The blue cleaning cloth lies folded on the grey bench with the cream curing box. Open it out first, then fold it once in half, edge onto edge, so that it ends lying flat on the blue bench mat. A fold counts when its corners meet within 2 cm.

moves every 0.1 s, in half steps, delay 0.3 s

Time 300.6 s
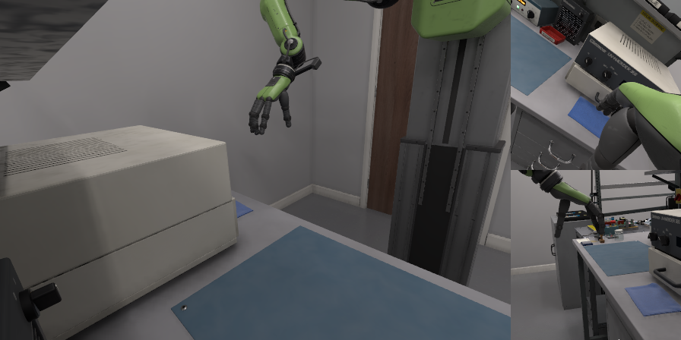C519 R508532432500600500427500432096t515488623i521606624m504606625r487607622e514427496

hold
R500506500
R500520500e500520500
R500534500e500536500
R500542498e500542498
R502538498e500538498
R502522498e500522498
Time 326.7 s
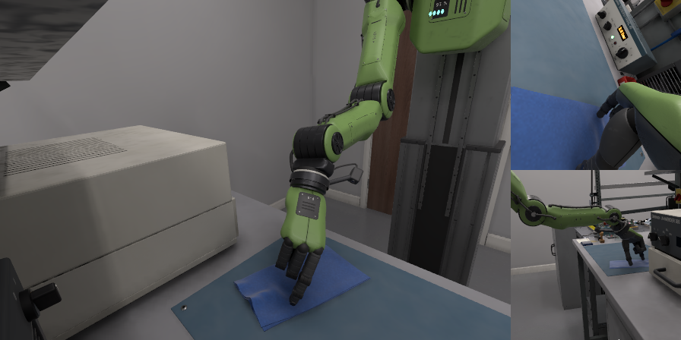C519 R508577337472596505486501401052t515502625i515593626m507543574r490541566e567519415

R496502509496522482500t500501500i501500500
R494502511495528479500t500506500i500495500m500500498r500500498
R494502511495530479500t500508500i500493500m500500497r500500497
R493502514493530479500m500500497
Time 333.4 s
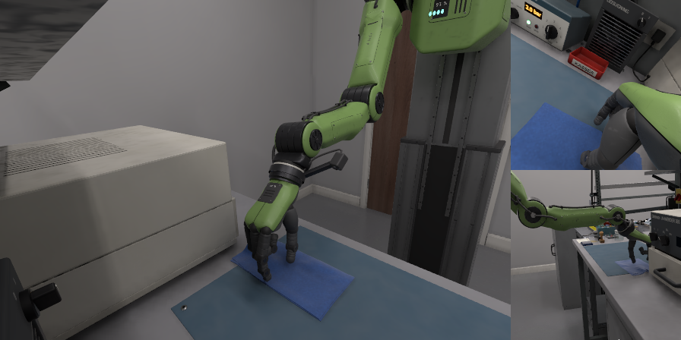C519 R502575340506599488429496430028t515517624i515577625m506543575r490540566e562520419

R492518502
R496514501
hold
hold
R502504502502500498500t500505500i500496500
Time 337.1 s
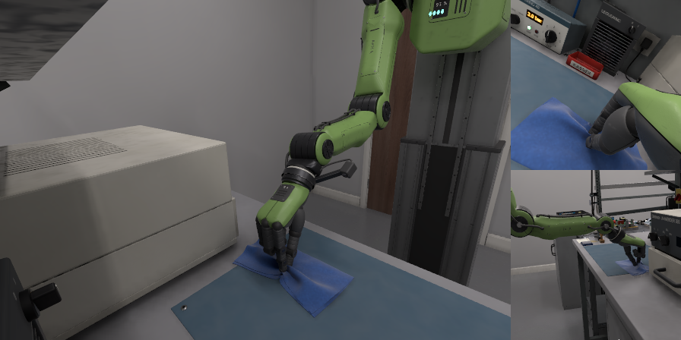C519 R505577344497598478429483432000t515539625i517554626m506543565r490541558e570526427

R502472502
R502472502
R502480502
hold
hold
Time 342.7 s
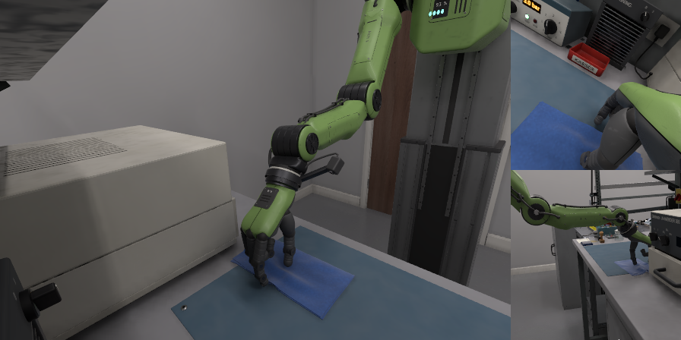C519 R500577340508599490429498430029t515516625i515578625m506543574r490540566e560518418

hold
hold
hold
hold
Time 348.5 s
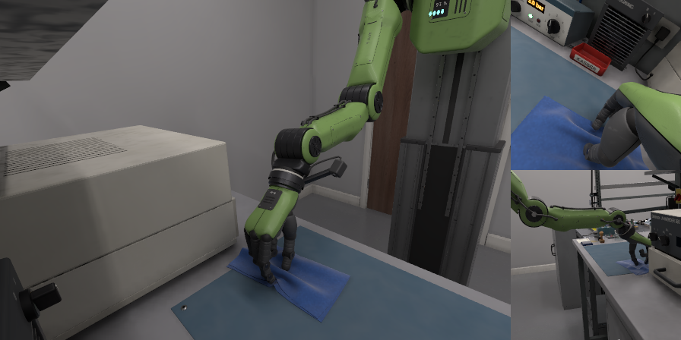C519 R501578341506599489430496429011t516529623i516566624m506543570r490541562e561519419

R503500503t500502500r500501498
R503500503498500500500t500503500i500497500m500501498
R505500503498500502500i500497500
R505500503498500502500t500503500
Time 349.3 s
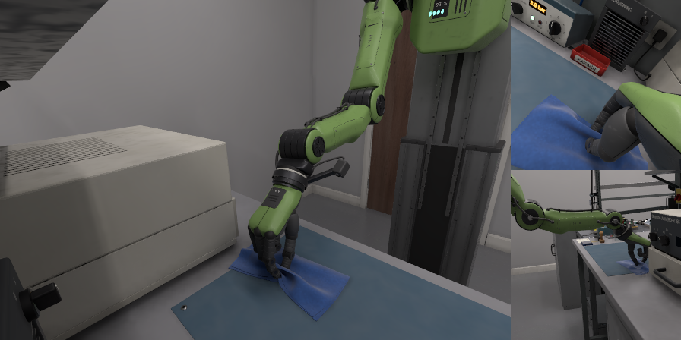C519 R503578342504599487430493429001t516536623i516560624m506544565r490542558e564521421

R505500505
R505498505497502503500i500498500
R503500505497502503500t500502500i501497500
R505502505495500503500
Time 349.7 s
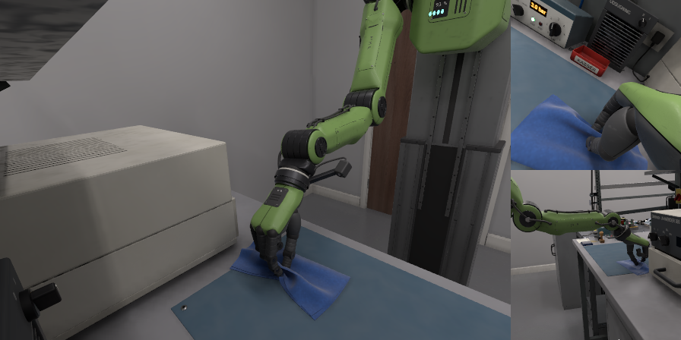C519 R503578343502599486430491429000t516538623i516558624m506544564r490542558e565523422

R505500503495500505500t500503499i500497499
R505500503493500506500t500503499i500497499
R505500505493502508500i500497499
R503500505492502508500
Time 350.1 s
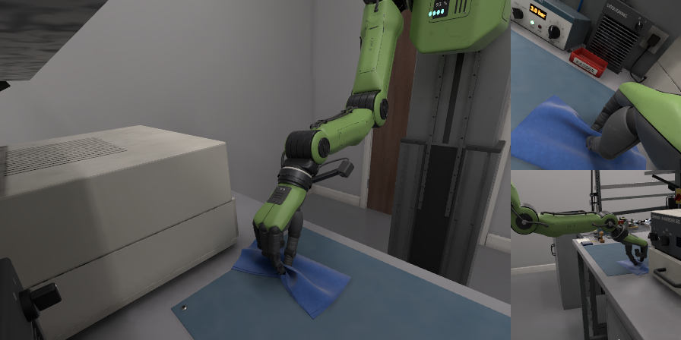C519 R504578343500598483430487430000t516538623i517557624m506544564r490542558e568524424

R503500503493502506500
R502500502
R502500500498500502500
hold
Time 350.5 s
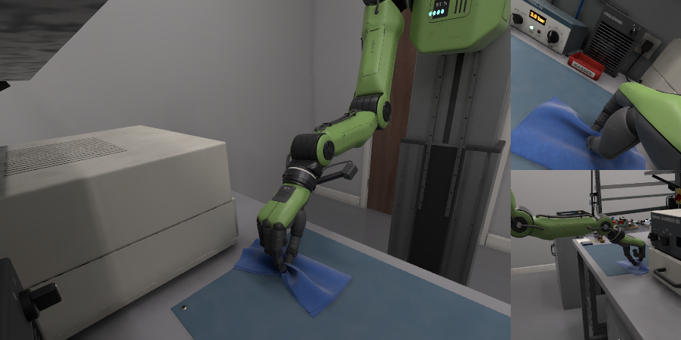C519 R505578344495598478430481431000t516539623i516556624m506544564r490542558e571526427

hold
R498502498510498492500
R495502495518498482500
R492502493522498479500
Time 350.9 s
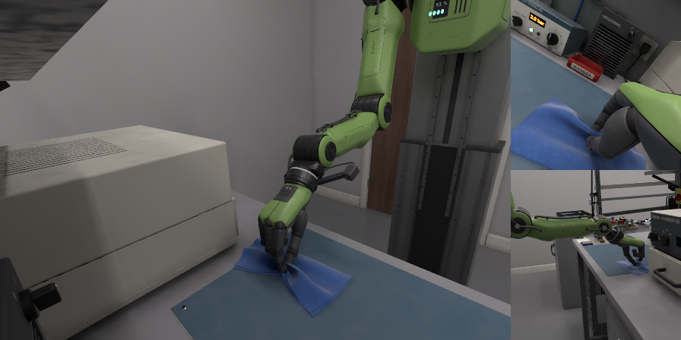C519 R505578344493597476430479431000t515539623i516556624m506544564r490542558e572527428

R495502495520496481500
R500502498514498489500
hold
hold
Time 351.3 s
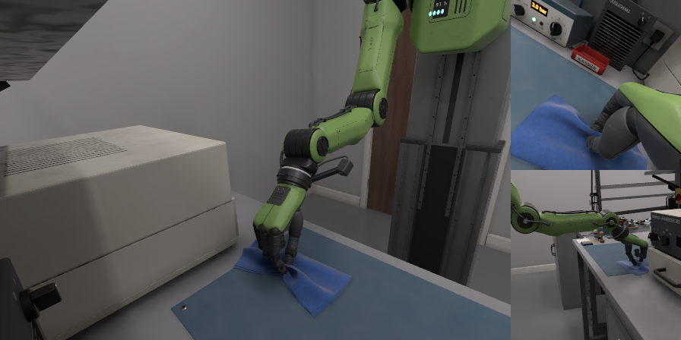C519 R504578344505599488430495429000t515539623i516556624m506544564r490542558e567524424

hold
R498500498503500497500
R498500498505498497500t500497500i500502500m500500502r500500502
R495500497t500488501i499511501m500498504r500499505
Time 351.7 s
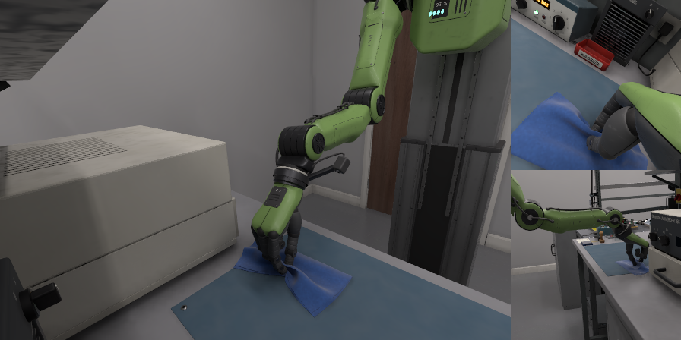C519 R505578344508599492431500428000t515539623i516556624m506544564r490542558e564521421

R495502495500500500500t500482501i499517501m500500505r500499505
R495500495t500484501i499516501m500500504r500499505
R497502495i499513501r500499504
R494502493i499509500m500500505
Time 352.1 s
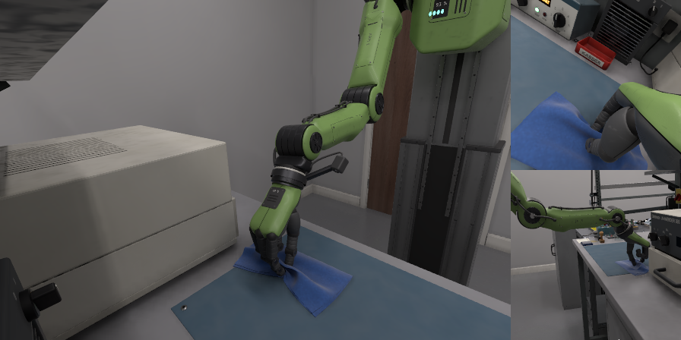C519 R504578343510599494431503428005t515532623i516562624m506543567r490541561e562520420

R494502493
R495502495500500500500
R495502495t500502500
R495502495498500500500t500507499i501495500m500500499r500500499
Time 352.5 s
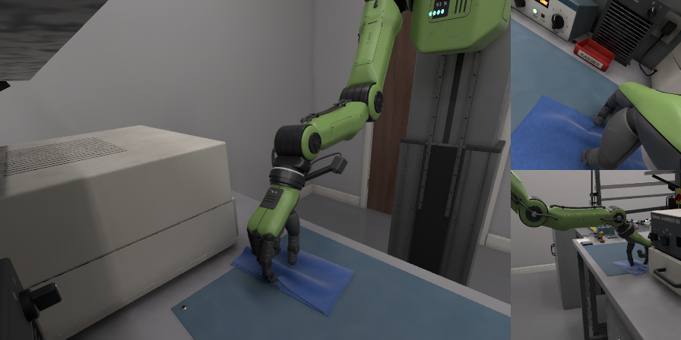C519 R503578342510599494431502428025t515520624i515576625m506543571r490540565e561519419

R495502495t500508499i501493500m500500497r500500497
R495502495500500500500
R495502495t500504500i500495500m500500497r500500497
R498502498500500500500i500498500m500500497r500500497
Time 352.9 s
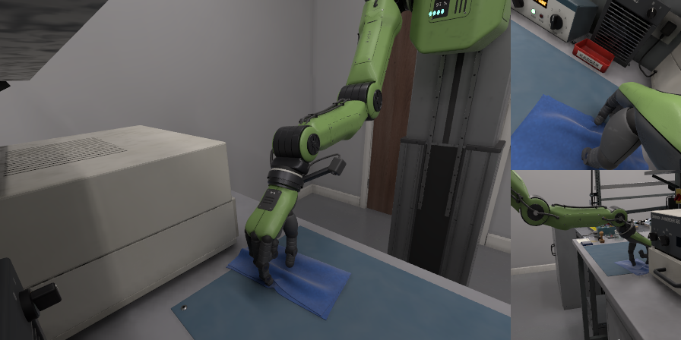C519 R502578341509599493431501428021t515523624i515576625m506544574r490540565e560518418

R500502500t500501500m500500497
Rr500501499
hold
Rt500499501i500501501m500500501r500501501
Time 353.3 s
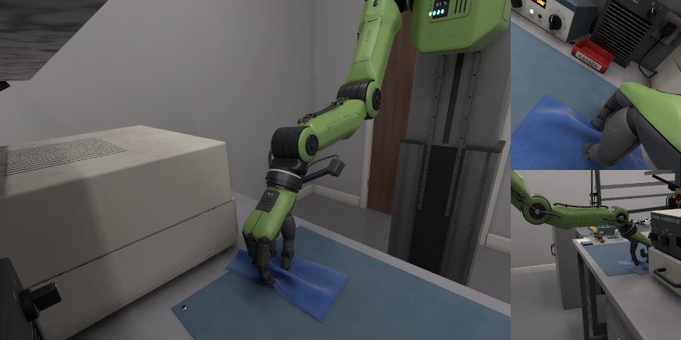C519 R501578341509599493431501428014t515528623i516570625m506544570r490540561e559517417

R502502502502498500500t499493502i499505501m500500502r500500502
R505502503504496499500t499484502i499513501m500500504r500499504
R505504505504496499500t500478500i500518500m500500505r500499504
R505504505t500481499i500516500r500499503
R505504505i500513499
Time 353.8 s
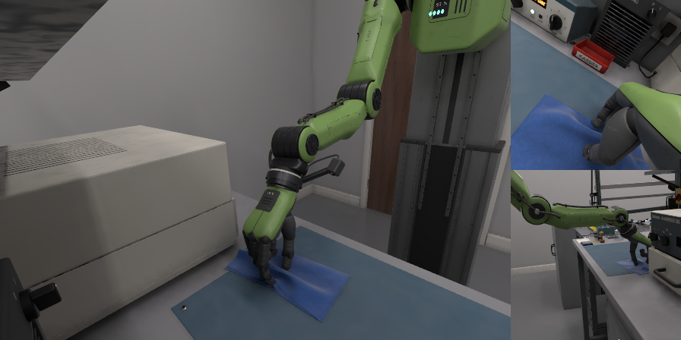C519 R501578341509599493431501428016t515526624i516571625m506544569r490541561e559517417

R505504505t500496500i500509499
R505504503500500500500
R505502503t500501500
R505502505i500501500
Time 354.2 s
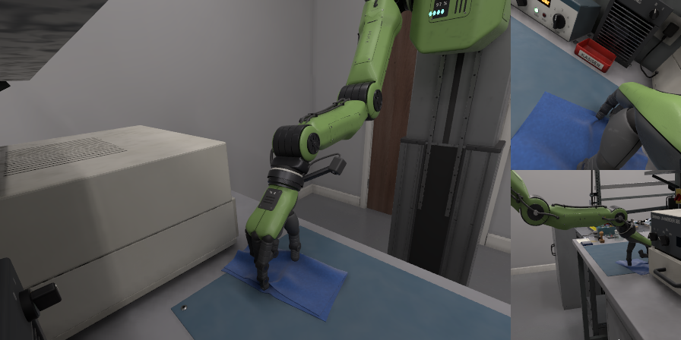C519 R503578342509599495432502427049t515504624i515591625m506544574r490540566e560518418

R505502505t500502500i500494501
R505502505t500506500i500488501m500500497r500501498
Rr500500497
Rt500505500i500492500m500500497
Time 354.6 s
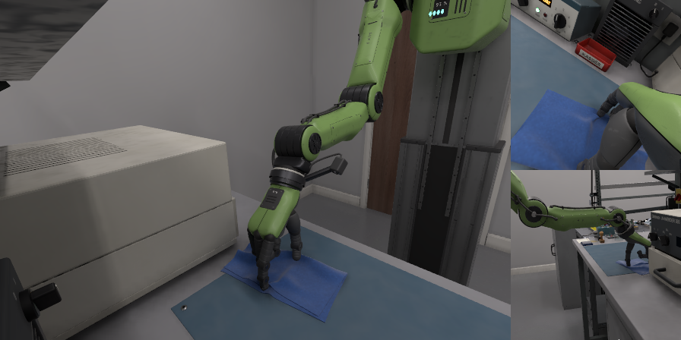C519 R503578343508599494432502427050t515505624i515595625m506544574r490540566e562519419

Rt500503500i500495500m500500497r500500497
Rm500500497
Rt500502500r500501499
R502504502t500501500m500500499
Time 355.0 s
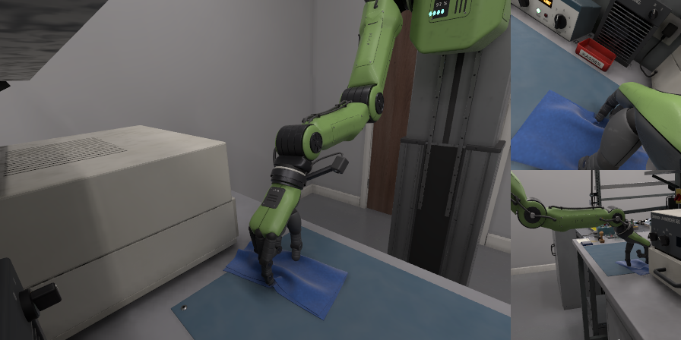C519 R504578343508599494432501427039t515510624i515584625m506544571r490540563e562520420

R502504502500500500500t500496501i500503501m500500502r500500501
R502504502t500488501i500511501m500500504r500500503
R505506503500500500500t500483500i500516500m500500505r500499504
R505506503t500486499i500514499m500500504r500500504
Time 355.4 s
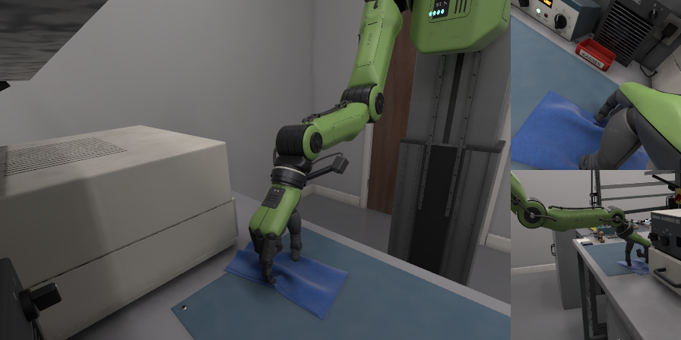C519 R504578343508599494432501427037t515512624i515583625m506544568r490541561e562520420

R505504505t500489498i500510498
R505504505t500492498i500507498
R505502505t500497499i500502499
R505502503t500506501i500495501m500500499r500500499
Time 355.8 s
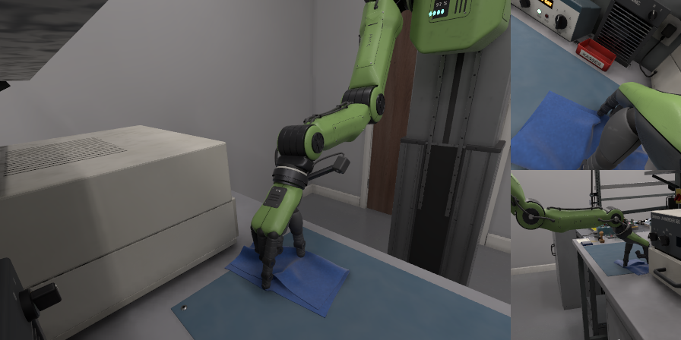C519 R505578344508599494432501427061t515496625i515599626m506543574r490540566e563521421

R503502503t500510502i500492502m500500497r500500497
R503502503
R503504503500500500500t500505501i500498500m500500497r500500497
Rm500500497r500500497
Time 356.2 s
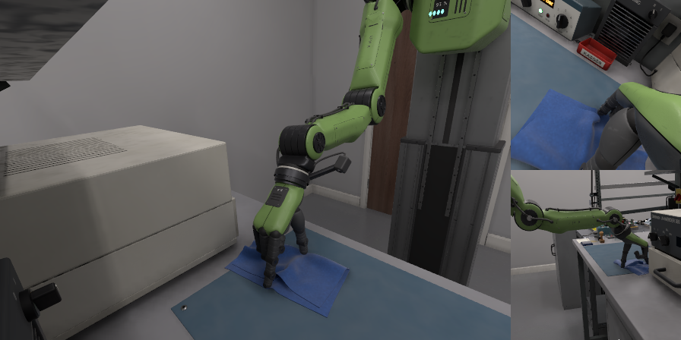C519 R505578345508599494432501427064t515493624i515599626m506544574r490541566e564522421

Rm500500497
Rm500500497r500500497
Rm500500497
Rm500500497r500501497
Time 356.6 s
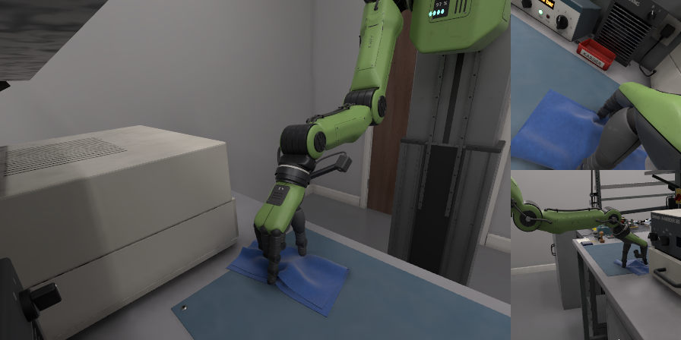C519 R506578345507599493432500427052t515500626i515591628m506544570r490541562e565522422

hold
R502504500501502496500m500501498
R502502500503504493500r500501499
R502502500
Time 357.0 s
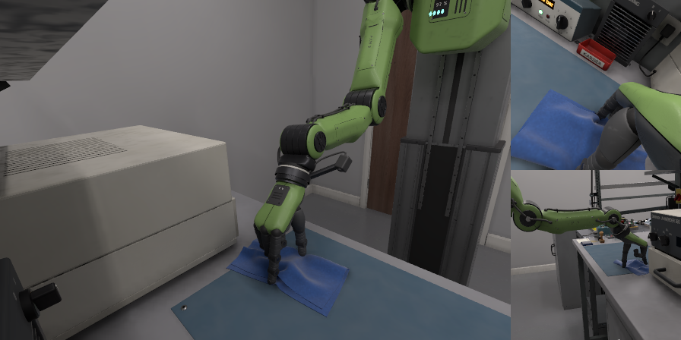C519 R506578345507599493432500427052t515500626i515591628m507544566r490541558e565522422

R502502500501502496500t500501500
R500502498501504496500
R499502496499504496500
R499504496499506496500
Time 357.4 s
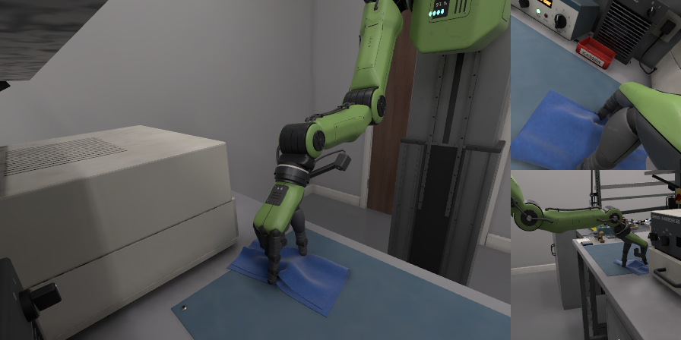C519 R506578345510599494431502428052t515501626i515591628m507545564r490542557e565522422

R499504494497506495500
R497504495497508495500
R497504495497508495500
R497504495499506494500
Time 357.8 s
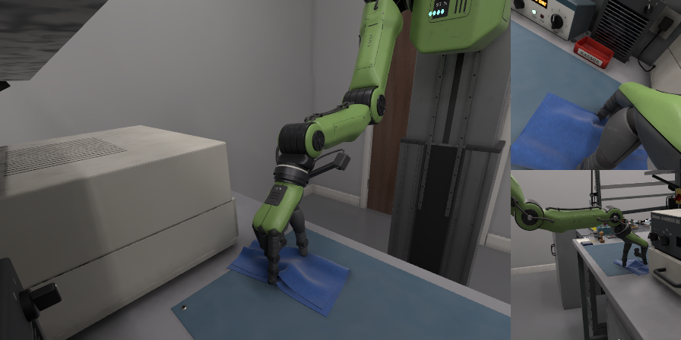C519 R506577344512599492428503430050t515502626i515589628m506545564r490542557e564521421

R497504495499506496500
R497504495497506497500
R497504495497508495500i500504499
R497504495499508494500
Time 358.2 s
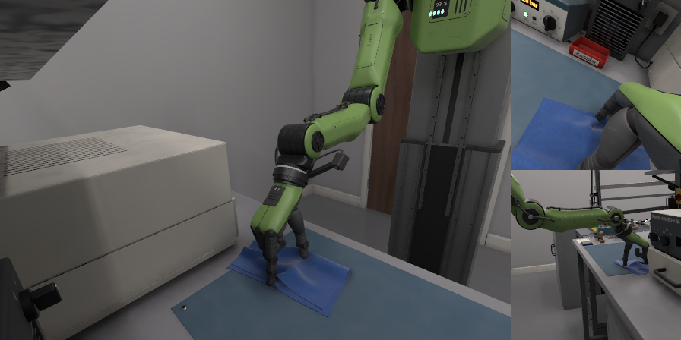C519 R505577343514598489425504434050t515502626i515589628m507545564r490542557e563521421

R497504495499506494500
R497504495497506497500
R497506497497508497500t500498498i500509497m500499510r500498509
R495506497497508497500
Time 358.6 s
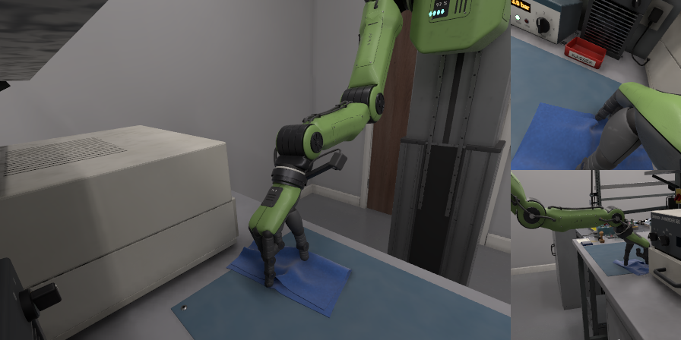C519 R505577342516598486422504438050t515502626i515588628m506545564r490542557e563520420

R495504497499506494500t500500499
R495504495499506494500t500505500i500506498
R495504495499506496500t500506500i500505498
Rt500505500
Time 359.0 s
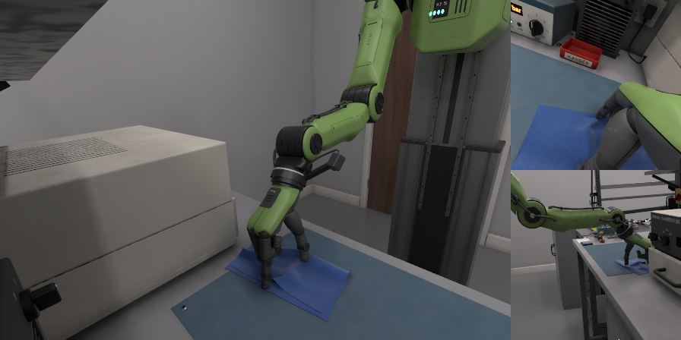C519 R504577341517597483419504441052t515501624i515592627m507543572r490540564e562520420

Rt500505500i500509498
Rt500505500
R500500498500500500500
Rt500504500
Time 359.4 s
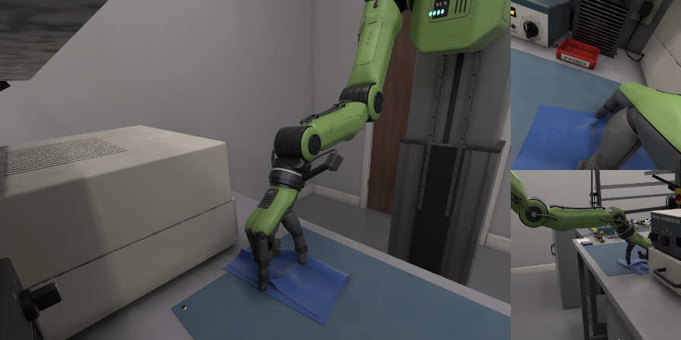C519 R504577341519596481418505444047t515506624i516593627m506544574r490540566e561519419

Rt500504500
hold
R500500500t500503500
hold
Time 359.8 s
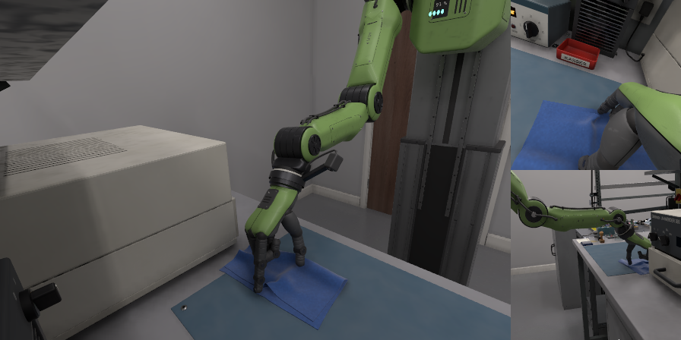C519 R504578341519596481418505444046t515511624i516601625m506544574r490540566e561519419

Rt500502500
Rt500502500
Rt500503500
R500492500t500509500
R498482500t500501500
R497482497502498500500t500500499i500495501m500500499
R494488493502496502500t500504499i499488503m500500497r500500497
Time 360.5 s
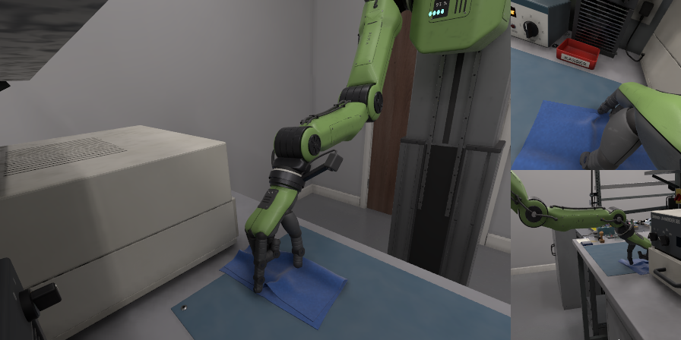C519 R504578340519596481418505444042t515516624i516602625m506544574r490540566e561519419

R492496492502496502500t499501500i499497500m499500500r501500500
R492500493502496502500t500507501i500493499m500500501r500500501
R493500495502496502500t500506500i500495498m500500502
R493500495502496502500t500507500i500492499
